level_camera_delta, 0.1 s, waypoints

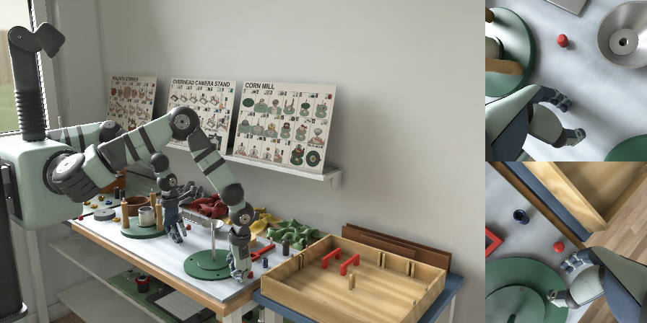R -35 613 1108, -45 71 54, 45 71 -55, 39, tips 12 13 104, 20 65 105, 5 65 105, -8 34 55. L -220 614 1331, 46 71 -54, 45 -70 -55, 40, tips 12 -13 104, 20 -66 105, 5 -66 105, -8 -34 55. Base. Camera 657, 0 25 97, 100 1 0

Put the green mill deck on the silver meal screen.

R500502500500500500499t500500500i500500500m500499500r500500500 L500502500500500500501t500500500i500500500m500499500r500500500 B500500500
